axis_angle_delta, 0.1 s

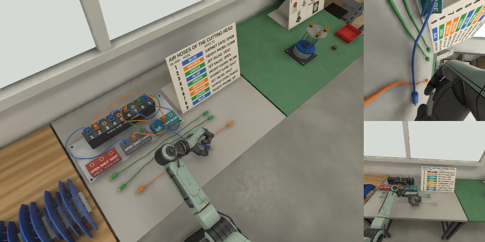R 592 -175 27, -53 -63 -57, 73 -68 8, 11, tips 22 35 128, 23 79 130, 8 52 87, -13 49 76. Base. Camera 384 187 948, 36 -30 -88, -52 -85 7

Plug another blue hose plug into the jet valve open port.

position: 0.0 0.0 0.0; rotation: -0.52 0.44 0.73 0.1; gripper: 1.2; thumb: 0.0 -0.1 0.1; index: 0.0 -0.1 0.0; middle: 0.0 0.0 0.2; ring: 0.0 -0.1 0.3
base: 0.0 0.0 0.0
